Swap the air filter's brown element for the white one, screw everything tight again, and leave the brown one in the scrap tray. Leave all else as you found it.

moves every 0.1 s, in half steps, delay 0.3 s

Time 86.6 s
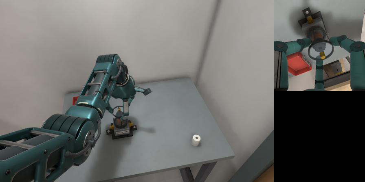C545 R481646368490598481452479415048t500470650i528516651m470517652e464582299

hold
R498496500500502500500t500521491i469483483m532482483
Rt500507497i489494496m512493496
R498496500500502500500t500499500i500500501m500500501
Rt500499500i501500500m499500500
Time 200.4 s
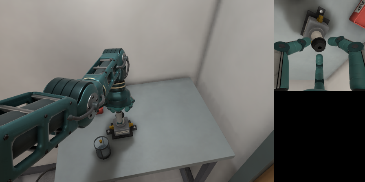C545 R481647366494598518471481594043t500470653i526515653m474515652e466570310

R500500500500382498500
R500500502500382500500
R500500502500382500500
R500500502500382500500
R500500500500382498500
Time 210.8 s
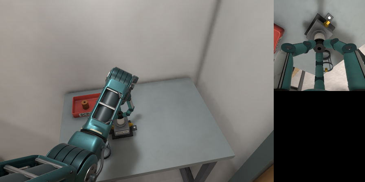C545 R481647367500600500528500404021t500482652i516510653m483510653e466592287

Rt500521488i472484480m527484481
Rt500522488i471483480m528484481
Rt500518491i475486484m524486485
Rt500507497i490494495m510495495
Rt500499500i501500500m499500500
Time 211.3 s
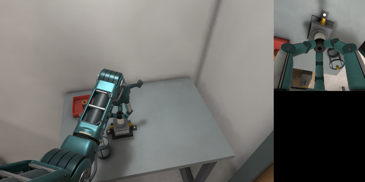C545 R481647367500600500495500400021t500482652i517510653m483510653e463593286

Rt500499500m499501500
R502502500500500502500t500498500i502501500m498501500
R500502500t500498500i502501500m498501500
R500502500500498500500t500495500i505503500m496503500
Rt500491500i508505500m491505500
R500500500500494500500i506504500
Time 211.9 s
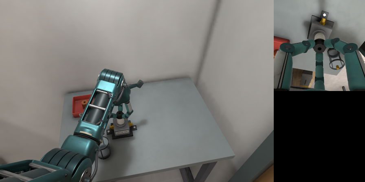C545 R481647367499600500495500400026t500479652i519511653m481511653e463593286

R500498500500466500500m496502500
R500498500500434500500
R502500500500416500500
R502500500500416500500
R502498502502444500500
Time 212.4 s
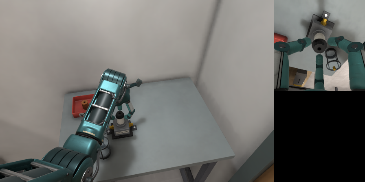C545 R481647367500600499519499402043t500471652i526515653m473515653e465592287

R500498502502476502500
hold
hold
hold
hold
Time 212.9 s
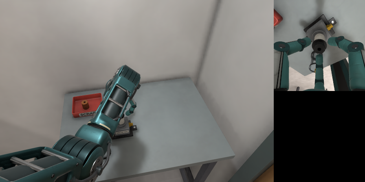C545 R481647367499600500557500418043t500471652i526515653m473515653e469589290

R500502500t500505500i495497500m505497500
R500502500500502500500t500510500i490494500m510494500
Rt500512500i489494500m511494500
Rt500503500i497499499m503498499
R500500498500502498500t500504498i493496496m507496496
hold
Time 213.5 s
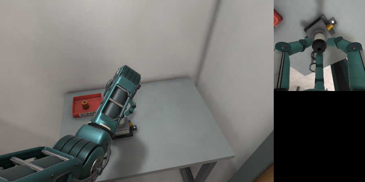C545 R481647367499600500556500417034t500475652i522513653m478513653e469589290

R500502500500502500500t500507498i491495497m509495497
R500500500500506502500t500508498i491495497m509495497
R500500500500530500500t500508497i490494496m510494496
R498502500500554500500t500509496i489494495m512493495
R498502500500566500500t500510495i488493494m513492494
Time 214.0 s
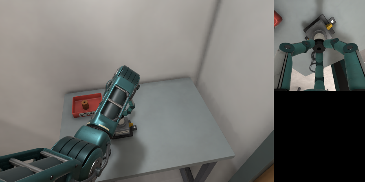C545 R481647367500600500554500416022t500481652i516509652m483510652e468589290

R498502500500564500500t500511495i487493493m514492493
R500502502500544500500i486492492m515491492
Rt500512495i484491492
Rt500513494i483490491m516490491
Ri482490490m518490490
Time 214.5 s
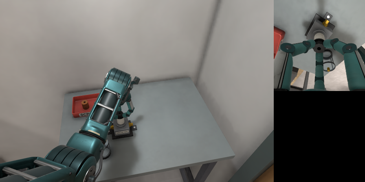C545 R481647367499600500511500401022t500481652i516509652m483510652e464593286

R500502502502504500500t500514493i481489489m519489489
R500502500502522500500t500515493i480488488m520489488
R500502502500538500500
R500502502500532500500t500517492i478487487m521488487
Rt500517491i477487486m523487486
